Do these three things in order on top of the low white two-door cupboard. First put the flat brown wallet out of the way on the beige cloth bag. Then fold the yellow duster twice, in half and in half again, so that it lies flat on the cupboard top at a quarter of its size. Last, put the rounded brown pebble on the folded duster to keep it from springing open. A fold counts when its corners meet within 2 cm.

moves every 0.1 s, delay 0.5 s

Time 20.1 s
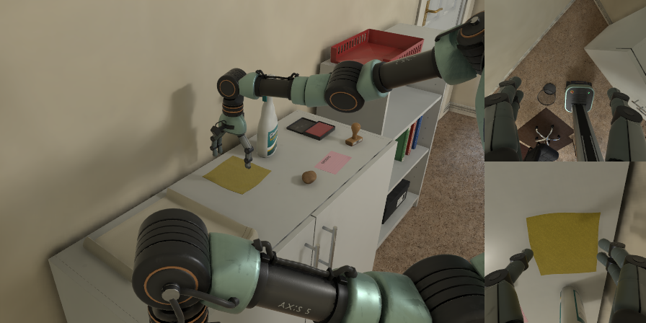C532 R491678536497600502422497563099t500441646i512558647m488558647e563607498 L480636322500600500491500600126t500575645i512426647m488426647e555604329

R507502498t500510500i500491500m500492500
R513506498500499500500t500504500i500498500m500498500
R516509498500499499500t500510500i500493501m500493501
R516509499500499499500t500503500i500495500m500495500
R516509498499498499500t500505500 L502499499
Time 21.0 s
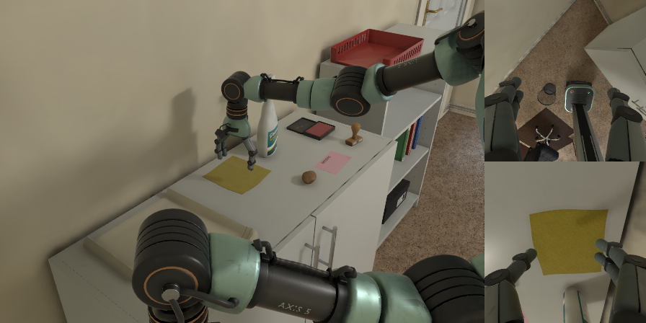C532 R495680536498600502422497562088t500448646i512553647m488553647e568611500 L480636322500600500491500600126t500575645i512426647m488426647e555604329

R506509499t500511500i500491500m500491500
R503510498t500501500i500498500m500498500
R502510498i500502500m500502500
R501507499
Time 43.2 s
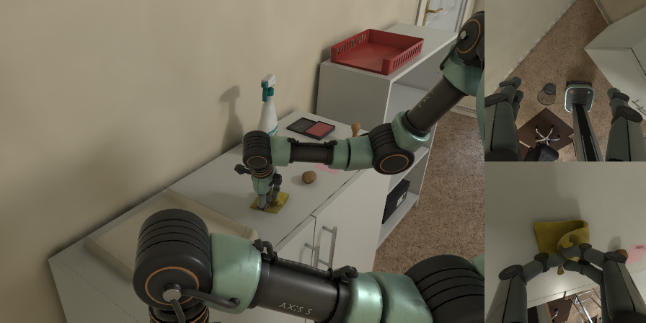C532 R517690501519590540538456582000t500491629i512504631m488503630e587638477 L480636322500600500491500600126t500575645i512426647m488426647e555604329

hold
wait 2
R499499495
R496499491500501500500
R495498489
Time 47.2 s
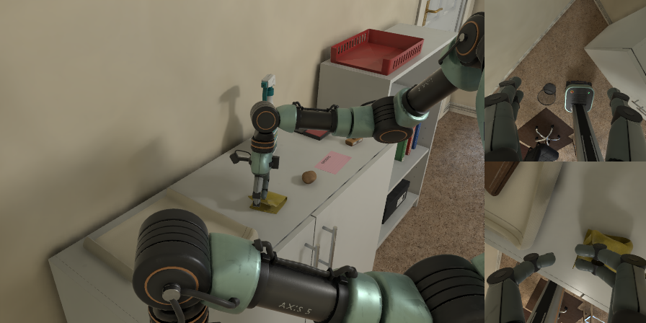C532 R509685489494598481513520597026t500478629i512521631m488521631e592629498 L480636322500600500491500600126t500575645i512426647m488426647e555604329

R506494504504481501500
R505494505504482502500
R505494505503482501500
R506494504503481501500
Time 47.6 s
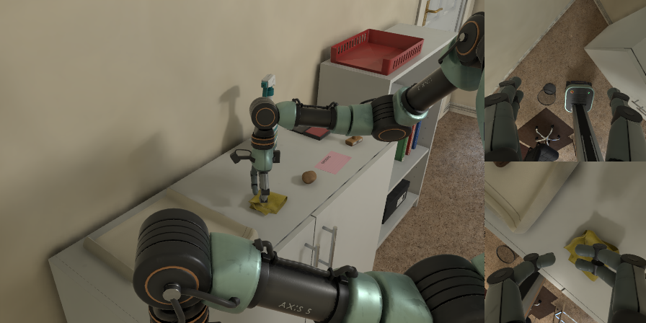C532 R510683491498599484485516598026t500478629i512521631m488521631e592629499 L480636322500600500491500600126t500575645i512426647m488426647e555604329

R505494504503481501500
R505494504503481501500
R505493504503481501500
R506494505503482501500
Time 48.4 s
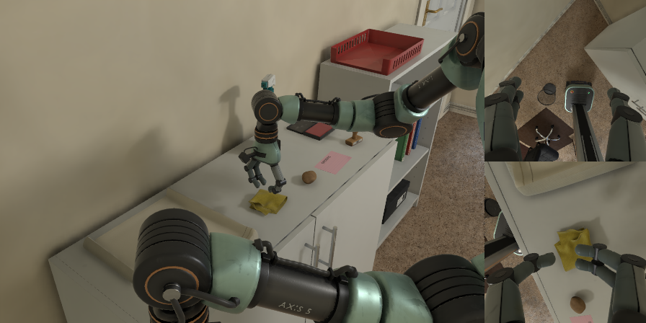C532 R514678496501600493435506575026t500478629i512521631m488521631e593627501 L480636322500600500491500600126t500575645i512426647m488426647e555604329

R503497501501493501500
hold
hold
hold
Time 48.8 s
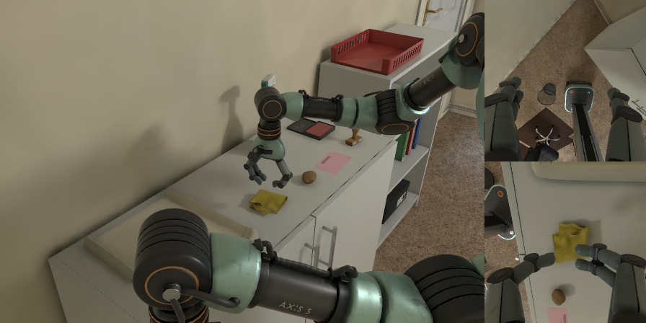C532 R516676498501600498416502555026t500478629i512521631m488521631e595626503 L480636322500600500491500600126t500575645i512426647m488426647e555604329

hold
hold
hold
hold
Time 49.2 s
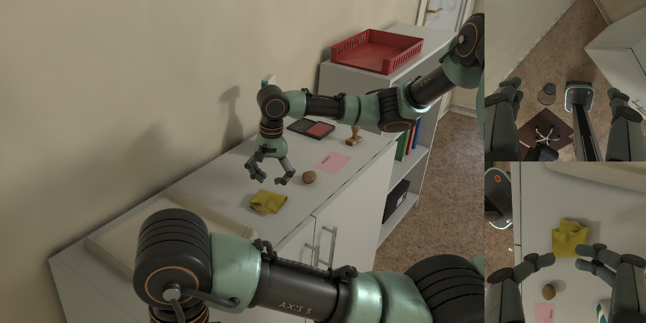C532 R517676499500600500410500544026t500478629i512521631m488521631e596626505 L480636322500600500491500600126t500575645i512426647m488426647e555604329

Rt500498502i500502502m500502502
Rt500488511i500513511m500513511
Rt500471517i500532517m500532517
Rt500455513i500540513m500540513
Rt500463505i500534505m500534505
Rt500478499
Rt500491498i500512498m500512498
Rt500496499
hold
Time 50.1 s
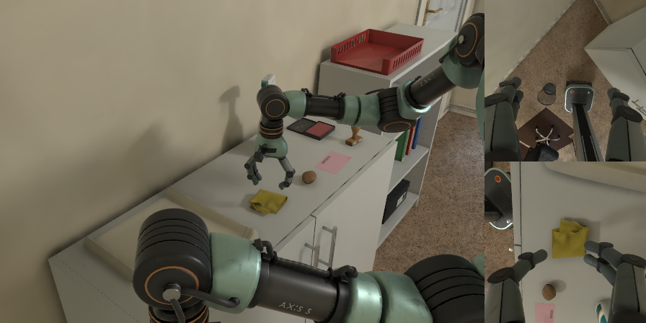C532 R517676499500600500410500544069t500457645i512544646m488544646e596626505 L480636322500600500491500600126t500575645i512426647m488426647e555604329

Rt500497498i500501499
Rt500506502
Ri500499500
Ri500498501
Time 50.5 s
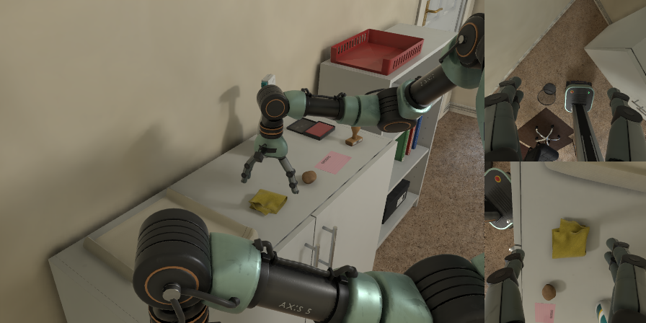C532 R517676499500600500410500544126t500426646i512572647m488572647e596626505 L480636322500600500491500600126t500575645i512426647m488426647e555604329

Rt500506502i500497501
Rt500506502
Rt500506502i500499500
Rt500506502i500499500
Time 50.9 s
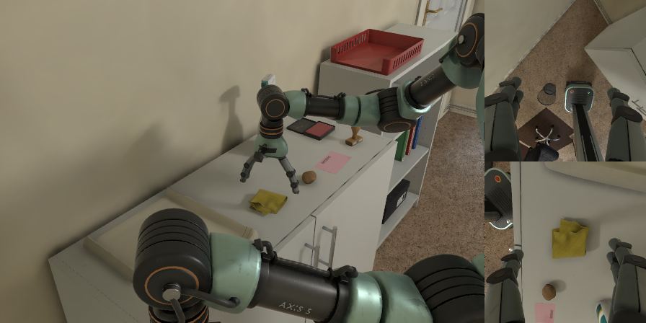C532 R517676499500600500410500544126t500427646i512573646m488574647e596626505 L480636322500600500491500600126t500575645i512426647m488426647e555604329

Rt500506502i500499500
Rt500506502i500499500
Rt500506501i500498500
Rt500506501
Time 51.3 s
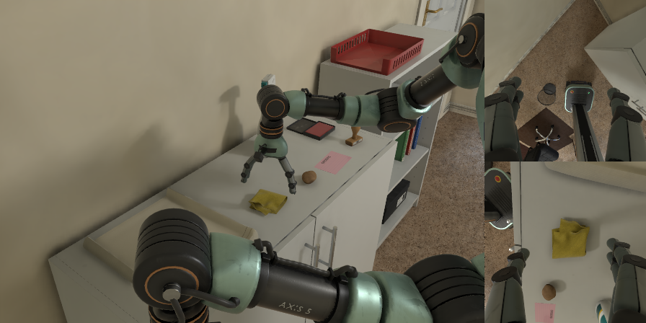C532 R517676499500600500410500544120t500435649i512571647m488574647e596626505 L480636322500600500491500600126t500575645i512426647m488426647e555604329

Rt500506501i500498500
R502499498500497500500t500511501i500494500
R502501498500492500500
R503503498500488500500t500508500i500494500
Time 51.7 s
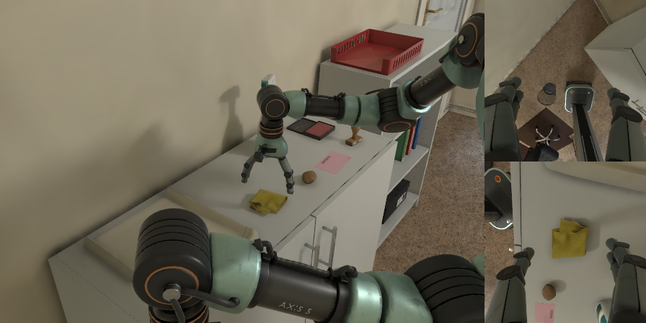C532 R517676499500600500410500544113t500442651i512569647m488574647e596626505 L480636322500600500491500600126t500575645i512426647m488426647e555604329

R503504497500485500500t500506500i500494500
R503504497500483500500t500506499i500494500
R503504497500482500500t500506499i500494500
R503505497500482500500t500505499i500494500
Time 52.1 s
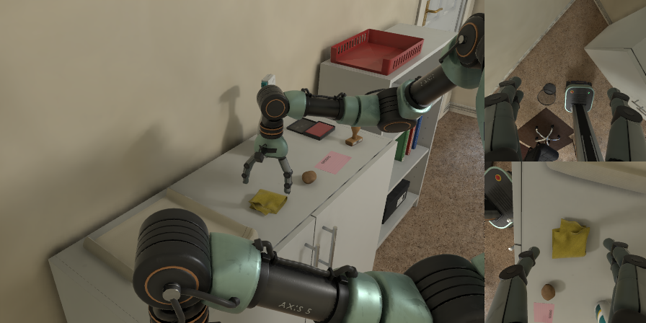C532 R517676499500600500409500541100t500452652i512564647m488574647e596626505 L480636322500600500491500600126t500575645i512426647m488426647e555604329

R503505497500482500500t500506499i500495499
R503504497500482500500t500506498
R503504497500482500500t500505498
R503505497500482501500t500505498
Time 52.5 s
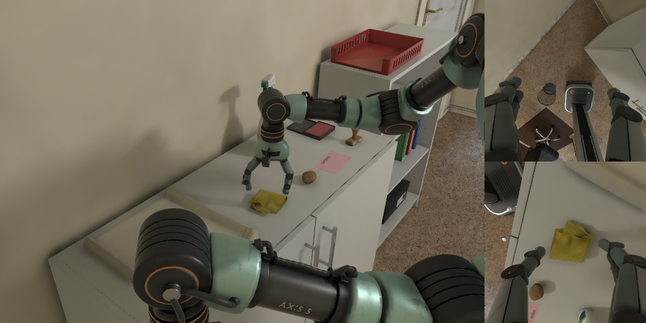C532 R517678498500600500402500520088t500460652i512557647m488574647e597627504 L480636322500600500491500600126t500575645i512426647m488426647e555604329

R503505497500483501500t500506498
R503504498501484500500t500506497
R503503498501486500500t500506497
R502502498500490500500t500504498
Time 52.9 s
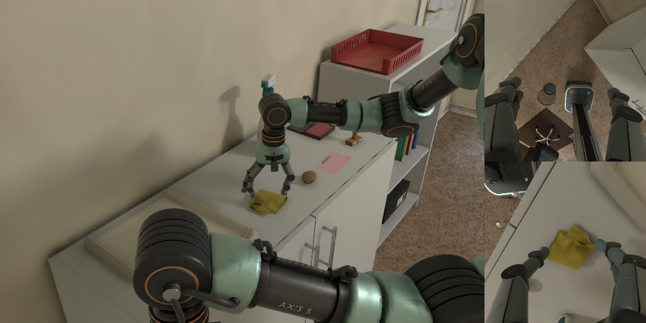C532 R518680497500600500400500493078t500467650i512551647m488574647e597628502 L480636322500600500491500600126t500575645i512426647m488426647e555604329

hold
hold
hold
R501506500500500501500
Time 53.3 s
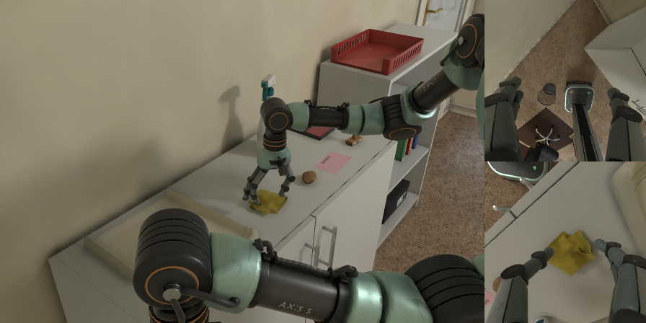C532 R519683496500600500405500468071t500475647i512551646m488574647e599629501 L480636322500600500491500600126t500575645i512426647m488426647e555604329

R500513500499500501500
R500516500499500501500
R499514500
R501512500500500501500
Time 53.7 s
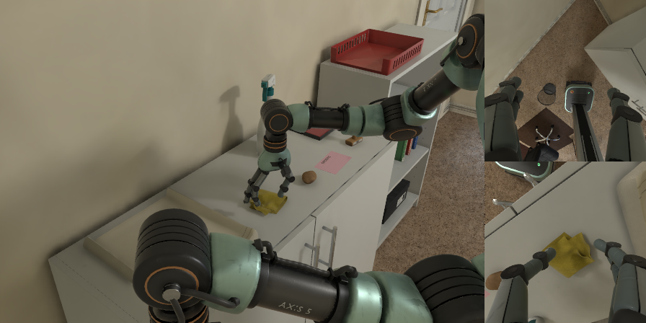C532 R519684496500600500407500462068t500477646i512551646m488574647e599630501 L480636322500600500491500600126t500575645i512426647m488426647e555604329

R501509499
hold
hold
hold
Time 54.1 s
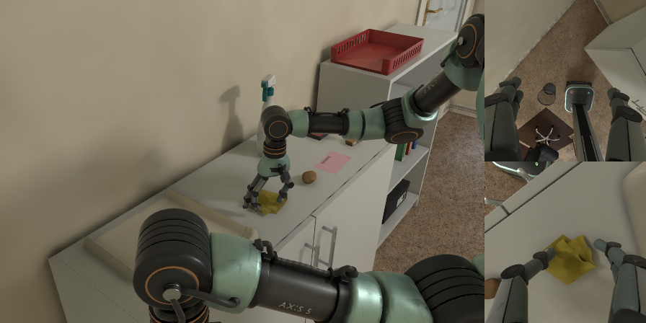C532 R518690496499600499407499462068t500477646i512551646m488574647e599631499 L480636322500600500491500600126t500575645i512426647m488426647e555604329

hold
Ri500485500
hold
Ri500486500
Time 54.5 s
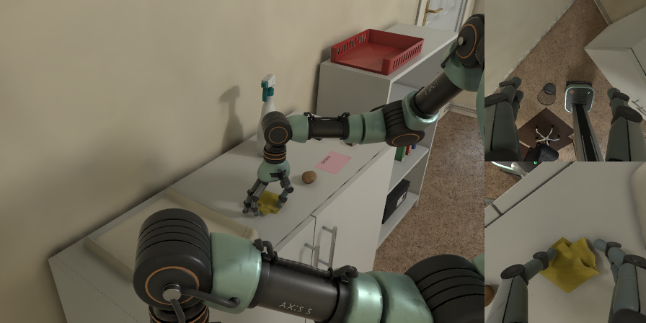C532 R518692496498600499407498462067t500478646i512551646m488574647e599632498 L480636322500600500491500600126t500575645i512426647m488426647e555604329

Ri500491500
Ri500494500
hold
hold
hold
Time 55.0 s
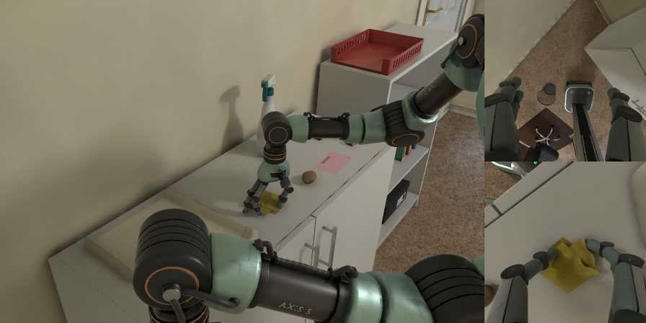C532 R518692496498600499407498462061t500478646i512539646m488574647e599632498 L480636322500600500491500600126t500575645i512426647m488426647e555604329

hold
R499493499
R497487498500499501500
R496483497500496501500
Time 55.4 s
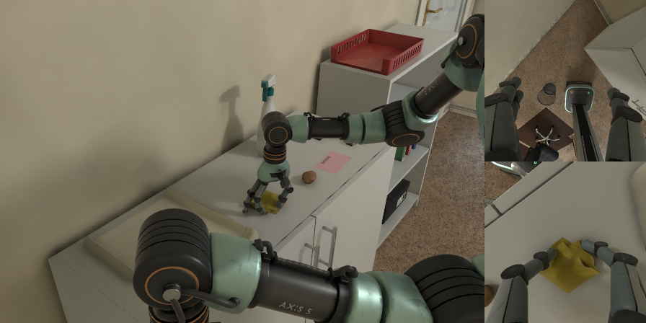C532 R518692496498600499407498462058t500478646i512532647m488574647e599632498 L480636322500600500491500600126t500575645i512426647m488426647e555604329

R496484497500492500500
R497489497500487499500
R497494497500483499500
R497496497501481500500
R497496497501481500500
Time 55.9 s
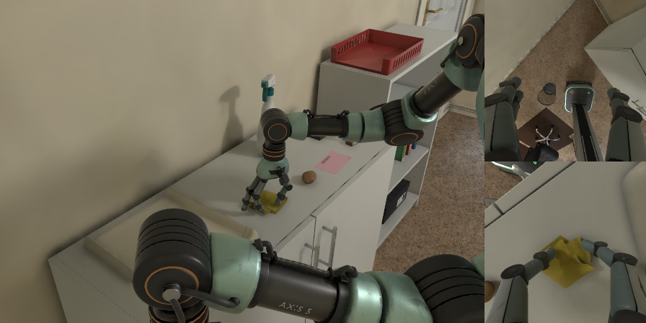C532 R517689495498600499408497461058t500478646i512532647m488574647e599631498 L480636322500600500491500600126t500575645i512426647m488426647e555604329

R497496497501481500500
R496497497500481500500
R497497497500481499500
R497497497501482499500
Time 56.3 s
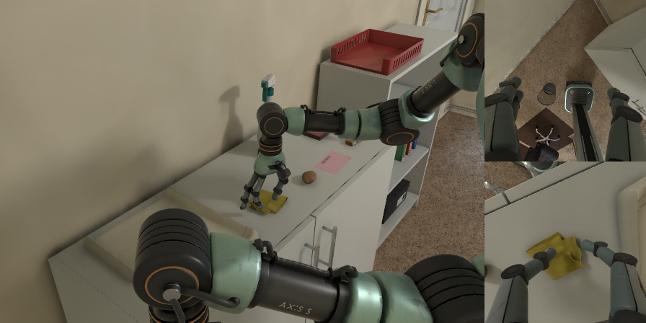C532 R515686494499600499418498443058t500478646i512532647m488574647e596631498 L480636322500600500491500600126t500575645i512426647m488426647e555604329

R497496497501483500500
R498497497500487500500
R500498498500492500500
hold
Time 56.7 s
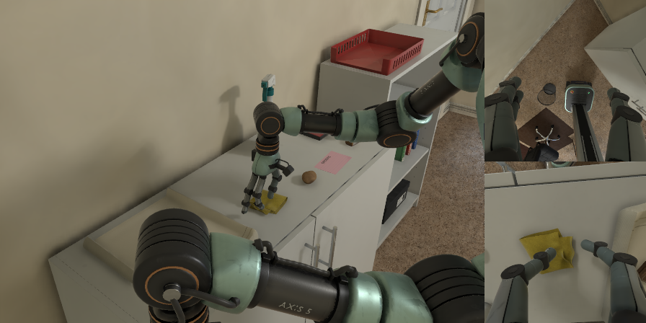C532 R513685493499600499437499422058t500478646i512532647m488574647e594631496 L480636322500600500491500600126t500575645i512426647m488426647e555604329

hold
hold
Rt500493503i500506502
Rt500478505i500520504
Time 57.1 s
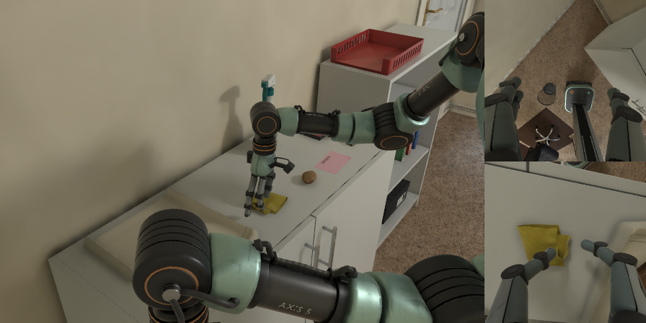C532 R512684492500600500455500410058t500478646i512532647m488574647e592632494 L480636322500600500491500600126t500575645i512426647m488426647e555604329

Rt500462503i500529502
Rt500460498i500534498
Rt500470495i500524496
Rt500484496
Rt500492497
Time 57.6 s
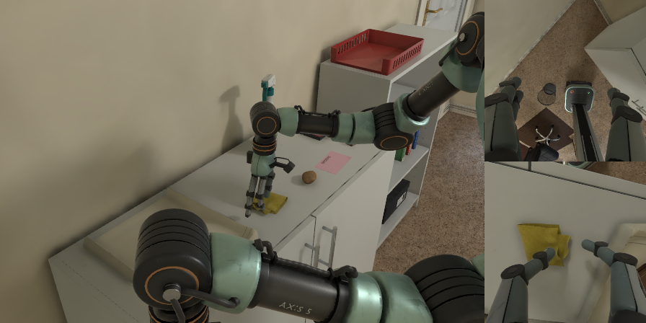C532 R512684493500600500457500410064t500473648i512535648m488574647e592632494 L480636322500600500491500600126t500575645i512426647m488426647e555604329

Rt500497499
Rt500503499i500496500m500496500
Rt500512500i500488500m500488500
Rt500512500i500488500m500488500
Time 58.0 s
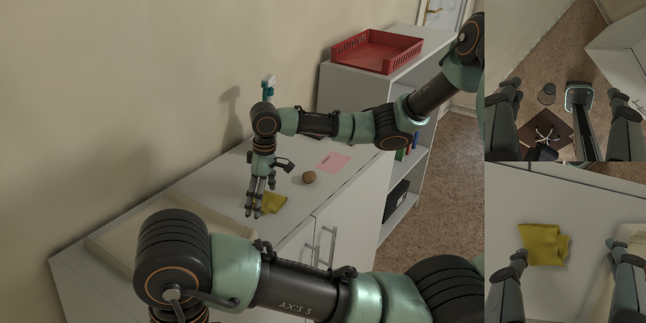C532 R512684493500600500457500410125t500430647i512571648m488574647e592632494 L480636322500600500491500600126t500575645i512426647m488426647e555604329

Rt500510500i500489500m500489500
Rt500507500i500489500m500489500
Rt500505500i500489500m500489500
Rt500505500i500489500m500489500
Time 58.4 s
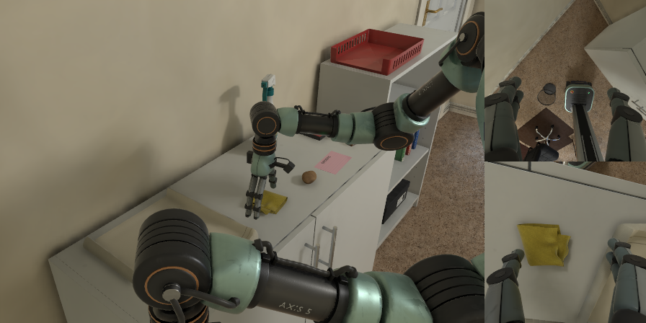C532 R512684493500600500457500410125t500428646i512570647m488571647e592632494 L480636322500600500491500600126t500575645i512426647m488426647e555604329

Rt500506499i500489496m500489497
Rt500508499i500489492m500489493
Rt500508500i500487486m500488487
Rt500509497i500488488m500488487
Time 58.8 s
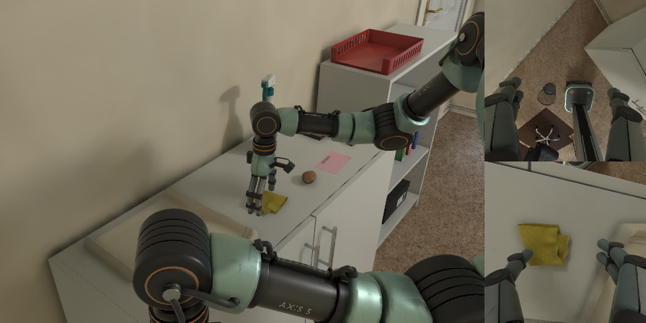C532 R512684493500600500457500410096t500442646i512555647m488555647e592632494 L480636322500600500491500600126t500575645i512426647m488426647e555604329

Rt500509494i500489492m500489491
Rt500509490i500490497m500490496
Rt500512487i500490499m500491499
Rt500511490i500494500m500495500
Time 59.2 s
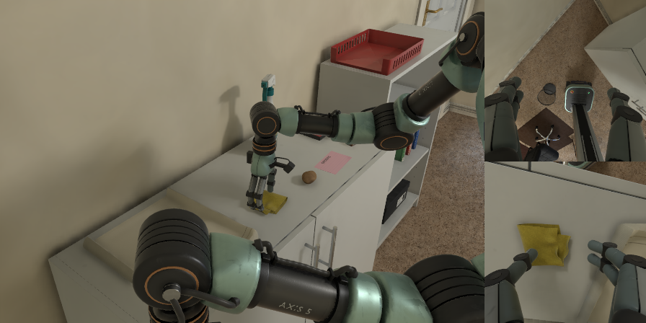C532 R512684493500600500457500410073t500450645i512539641m488540642e592632494 L480636322500600500491500600126t500575645i512426647m488426647e555604329

Rt500508495i500495500m500495500
Rt500506499i500497500m500495500
Rt500505500
Rt500506500
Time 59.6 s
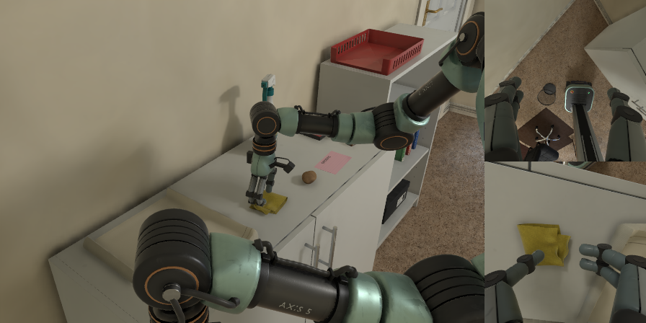C532 R512684493500600500457500410046t500462637i512525631m488526631e592632494 L480636322500600500491500600126t500575645i512426647m488426647e555604329

Rt500504499i500499499m500499499
Rt500505498i500497499m500497499
Rt500500499i500499500m500499500
Rt500503499i500498499m500498499
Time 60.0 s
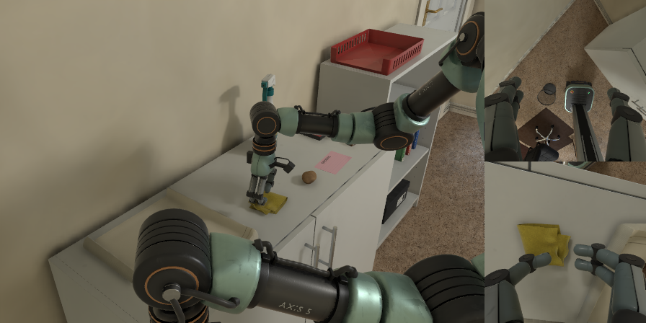C532 R512684493500600500457500410029t500473630i512519631m488519631e592632494 L480636322500600500491500600126t500575645i512426647m488426647e555604329

Rt500502501i500501500m500501500
hold
hold
R500501499501500500500
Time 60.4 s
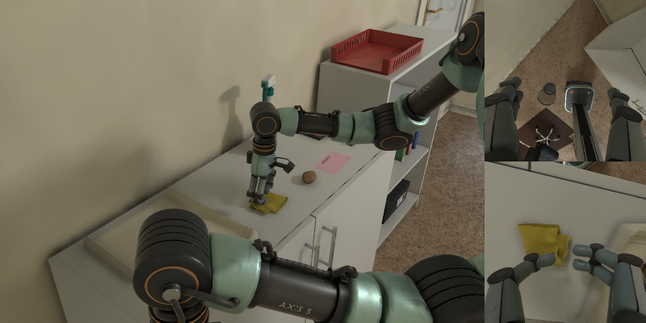C532 R512684493500600500457500410021t500479629i512517630m488517630e592632494 L480636322500600500491500600126t500575645i512426647m488426647e555604329

R500503498
R500504498502500499500
R500504499
R500504498502500500500
R500504498502500500500
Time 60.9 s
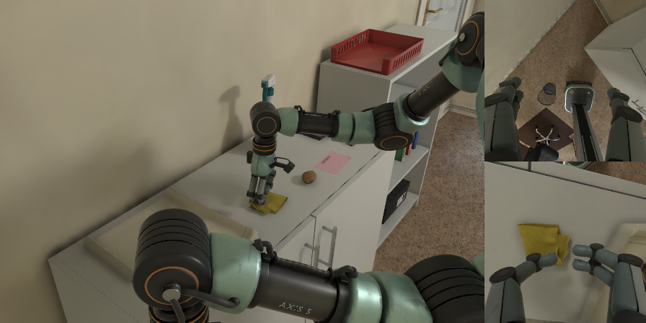C532 R512684493500600500457500410019t500481629i512518630m488517630e592632494 L480636322500600500491500600126t500575645i512426647m488426647e555604329

R500504498
R500504499501500499500
R501506499
R501508499501500500500
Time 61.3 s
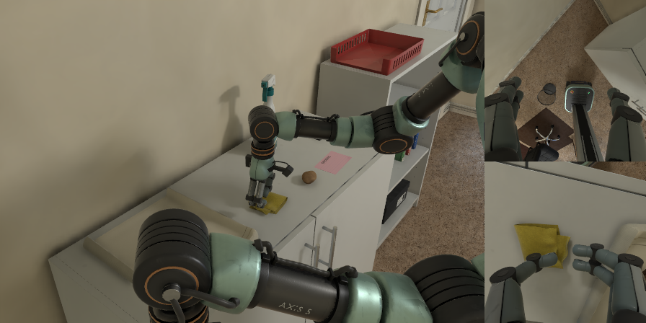C532 R511686492501600502457503410019t500481629i512518630m488517630e591633492 L480636322500600500491500600126t500575645i512426647m488426647e555604329

R501510499
R501511499
R501510500
R501508500
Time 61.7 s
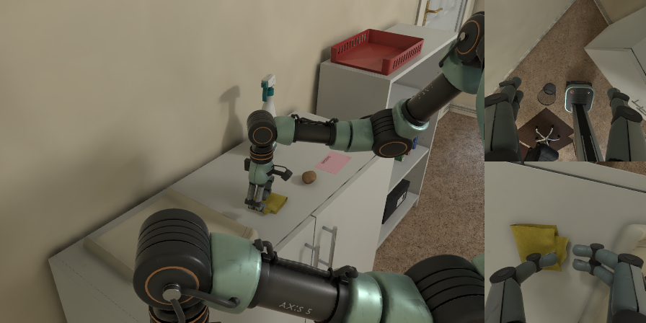C532 R511688492502600504457505410019t500481629i512518630m488517630e590634489 L480636322500600500491500600126t500575645i512426647m488426647e555604329

R502506499
R502505499
R501503500
R501500500
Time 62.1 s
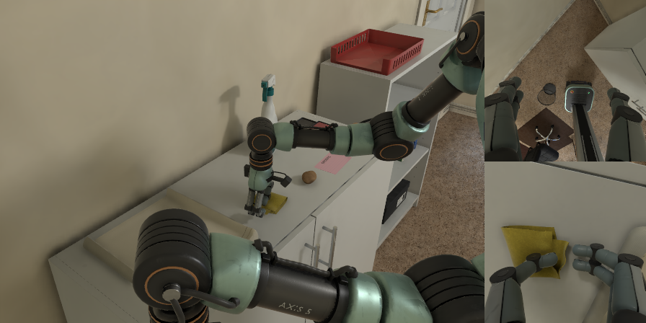C532 R511694492502600505457505410019t500481629i512518630m488517630e590635487 L480636322500600500491500600126t500575645i512426647m488426647e555604329

hold
hold
Rt500504500i500497501m500496501
R502499501t500505500i500496501
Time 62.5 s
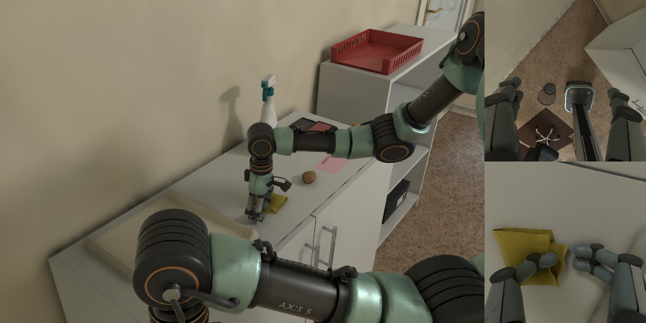C532 R511696491502600505457505410019t500481629i512518630m488517630e590636486 L480636322500600500491500600126t500575645i512426647m488426647e555604329

R502499502i500495500m500495500
R502499502t500504500i500495500m500495500
R502499501i500495500m500495500
R502499501t500503500i500495500m500495500
R502498501t500503500i500495500m500495500
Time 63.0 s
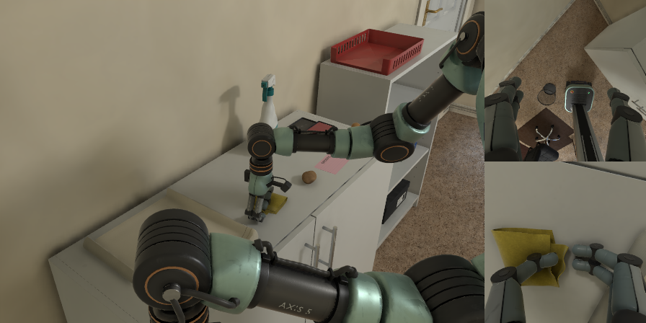C532 R511696492502600505457505410016t500483629i512516631m488516631e590636486 L480636322500600500491500600126t500575645i512426647m488426647e555604329

R502498501t500504500i500495500m500495500
R502499501t500504500i500495500m500495500
R502499501t500504500i500495500m500495500
R502499502t500504500i500494500m500495500
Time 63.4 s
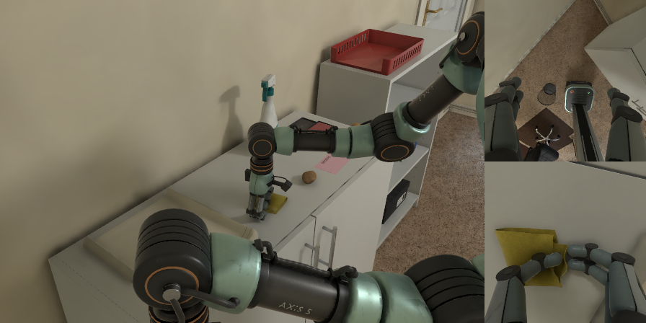C532 R511697493502600505457505410006t500487629i512511631m488510631e590635487 L480636322500600500491500600126t500575645i512426647m488426647e555604329

Rt500505499i500495499m500496499
Rt500502498i500497498m500497498
Rt500505497i500495497m500495497
hold
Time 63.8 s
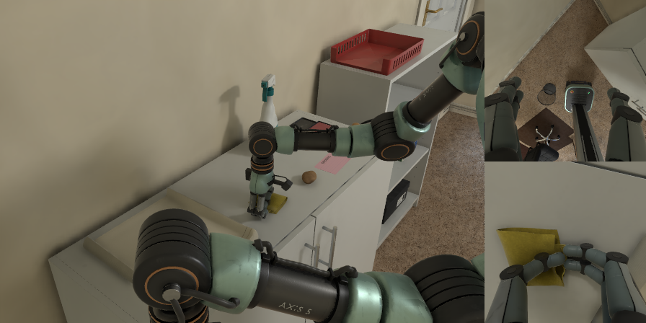C532 R512696493502600505457505410000t500491630i512505631m488505631e590635487 L480636322500600500491500600126t500575645i512426647m488426647e555604329

R501499500t500505497i500495497
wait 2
R503495501498500501500
R504490503497500502500
R505488504496500502500
R506488504495500502500
R507487506495500502500
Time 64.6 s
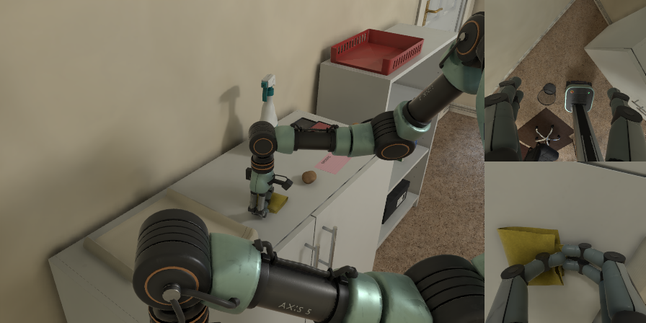C532 R512696494502600505457505410000t500492630i512504632m488503632e591635488 L480636322500600500491500600126t500575645i512426647m488426647e555604329

R508486509495500503500
R509486511493500503500
R511487512493500503500
R511488512493500503500
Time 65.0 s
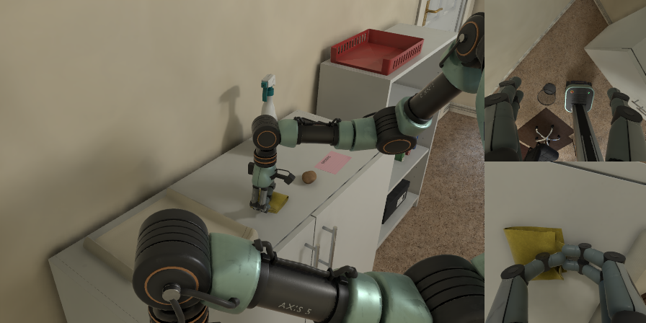C532 R513693495500600500457500410000t500492630i512504632m488502631e593634492 L480636322500600500491500600126t500575645i512426647m488426647e555604329

R510490512493500503500
R506493507
hold
hold
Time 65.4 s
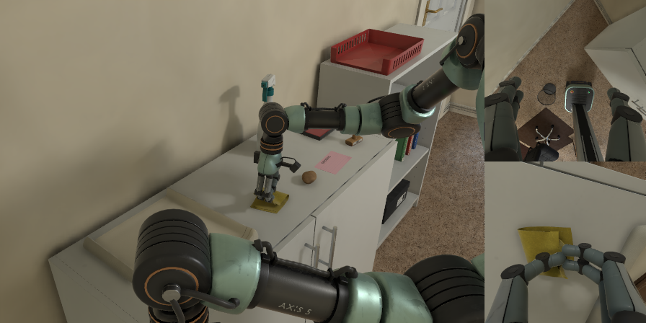C532 R516688499496600492457491410000t500492630i512504632m488502631e598628502 L480636322500600500491500600126t500575645i512426647m488426647e555604329

hold
hold
hold
hold
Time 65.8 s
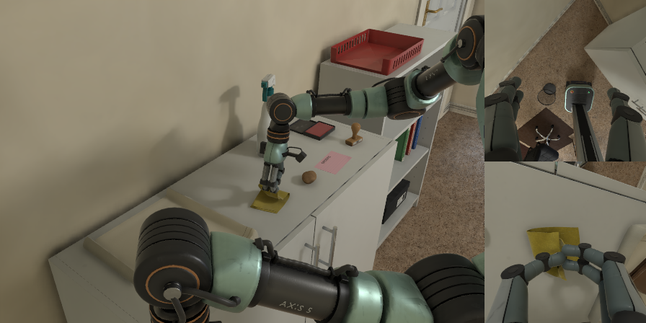C532 R519685503493598484457483411000t500492630i512504632m488502631e603621512 L480635323500600500491500600126t500575645i512426647m488426647e555604329

R505498506497500502500
R509497512493500504500
R512496516491500504500
R513497517491500504500
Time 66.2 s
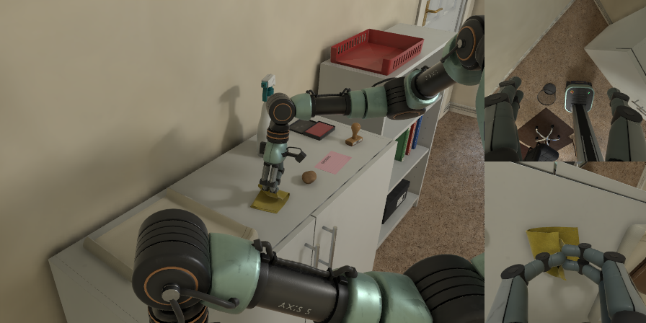C532 R519685502493599484457483411000t500492630i512504632m488502631e603621512 L480636322500600500491500600126t500575645i512426647m488426647e555604329

R513499518492500504500
R512501517493500504500
R511504516494500503500
R510506516494500503500
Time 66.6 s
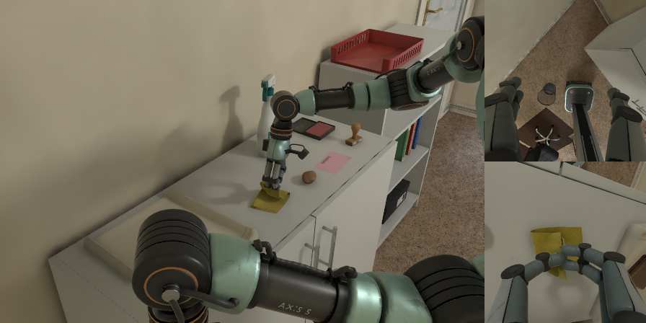C532 R521684506490597478458476413000t500492630i512504632m488502631e606617516 L480636322500600500491500600126t500575645i512426647m488426647e555604329

R510507514
R510508513
R509508512
R508509511
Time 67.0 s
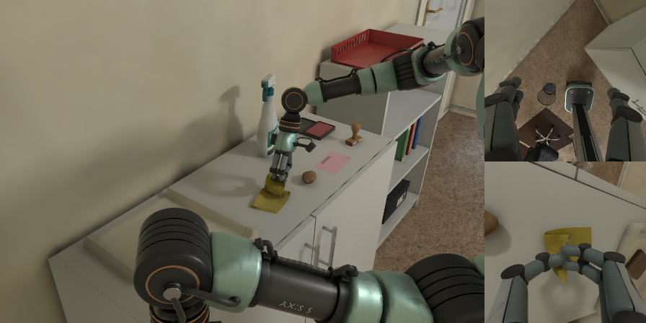C532 R526685513484593467460464416000t500492630i512504632m488502631e610606523 L480636322500600500491500600126t500575645i512426647m488426647e555604329

R507508509
R507506508502500499500
R506505507
R505504506502501499500
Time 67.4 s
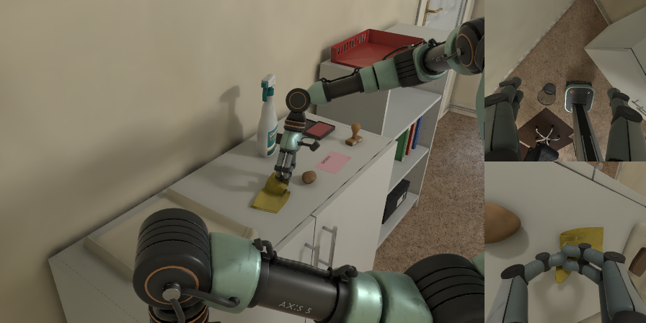C532 R529688520483591463460460418000t500492630i512504632m488502631e612604524 L480636322500600500491500600126t500575645i512426647m488426647e555604329

R503502504
R502500501501500500500
hold
hold
